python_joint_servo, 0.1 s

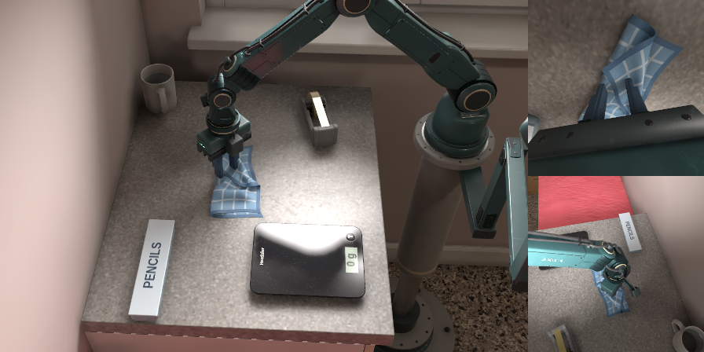R joints -10 43 92 0 44 56, 506 93 885, 0 0 -100, -72 -69 0, 31. Camera 371 1035 1909, 4 -67 -74, -100 -5 0
arm.servo_j([-0.180, 0.758, 1.605, -0.002, 0.774, 0.985])
arm.gripper.move(0.031)

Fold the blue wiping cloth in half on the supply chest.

arm.servo_j([-0.180, 0.769, 1.608, -0.002, 0.762, 0.985])
arm.gripper.move(0.023)
